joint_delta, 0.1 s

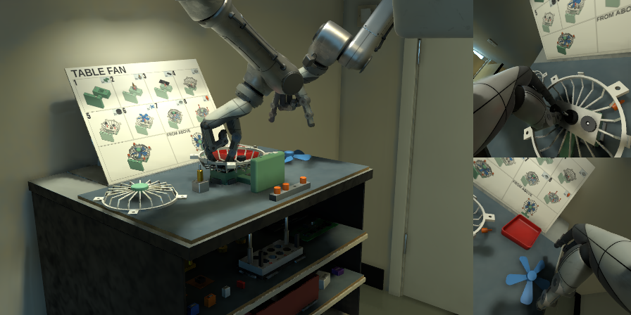R joints 81 59 -124 103 14 -32 111, 664 -261 113, 0 0 -100, 99 13 0, 74, tips 9 -10 133, 17 112 134, 6 47 80, -11 43 71. L joints 82 13 -112 86 64 -85 156, 622 5 61, 0 0 -100, -57 -82 0, 7, tips 16 -34 134, 17 -66 135, 7 -48 68, -11 -46 61. Torso joints 834. Camera -245 675 346, 75 -62 -25, -64 -77 -2

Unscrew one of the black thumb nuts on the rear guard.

Ri500500500m500500500r500500499 L507520473541434540457501t500501500i500500499m500500501r500501500
